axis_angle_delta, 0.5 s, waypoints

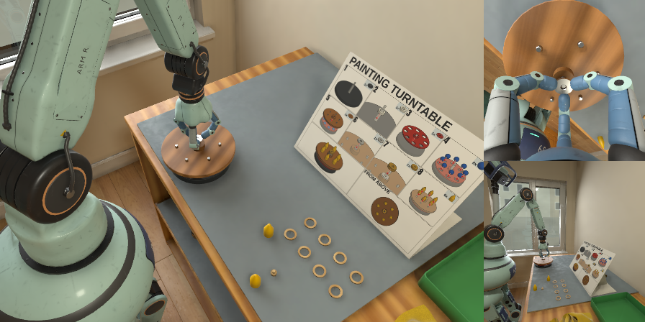R 338 185 92, 0 0 -100, 44 -90 0, 21, tips 0 -20 132, 16 9 133, -15 9 132. Base. Camera 69 -491 844, 33 56 -76, 85 -52 -1

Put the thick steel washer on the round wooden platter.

position: 0.0 0.0 -0.6; gripper: 0.7; thumb: 0.0 0.3 -0.2; index: -0.5 -0.2 -0.3; middle: 0.4 -0.5 -0.3
base: 0.0 0.0 0.0
